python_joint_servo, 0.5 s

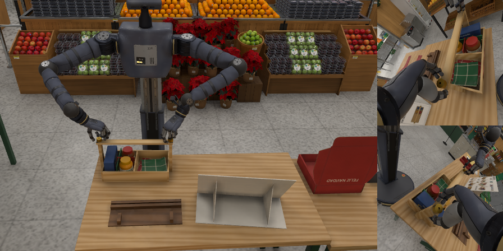R joints 67 56 -88 93 115 -64 -83, 454 -224 220, 0 0 -100, -29 96 0, 40, tips 14 19 124, 24 74 125, 6 74 125, -10 40 66, -22 39 59. L joints 80 55 -112 118 50 -33 32, 447 142 220, -1 1 -100, -65 76 1, 40, tips 15 -19 124, 24 -74 126, 6 -74 125, -10 -40 66, -22 -39 59. Torso joints 936. Base. Camera 1832 193 1231, -83 3 -56, 1 100 2
right.servo_j([1.165, 0.979, -1.536, 1.617, 1.999, -1.115, -1.451])
right.gripper.move(0.040)
right.move_thumb(0.014, 0.019, 0.124)
right.move_index(0.024, 0.074, 0.125)
right.move_middle(0.006, 0.074, 0.125)
right.move_ring(-0.010, 0.040, 0.066)
right.move_little(-0.022, 0.039, 0.059)
left.servo_j([1.403, 0.962, -1.960, 2.058, 0.867, -0.578, 0.561])
left.gripper.move(0.040)
left.move_thumb(0.015, -0.019, 0.124)
left.move_index(0.024, -0.074, 0.126)
left.move_middle(0.006, -0.074, 0.125)
left.move_ring(-0.010, -0.040, 0.066)
left.move_little(-0.022, -0.039, 0.059)
torso.move(0.936)
base.move(0.000, 0.000, 0.000)

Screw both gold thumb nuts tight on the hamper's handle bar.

right.servo_j([1.254, 0.720, -1.604, 1.404, 1.932, -1.618, -2.118])
right.gripper.move(0.041)
right.move_middle(0.005, 0.075, 0.125)
right.move_ring(-0.010, 0.040, 0.065)
right.move_little(-0.021, 0.039, 0.059)
left.servo_j([1.122, 0.814, -1.690, 2.184, 0.401, -1.382, 1.604])
left.move_little(-0.021, -0.039, 0.059)
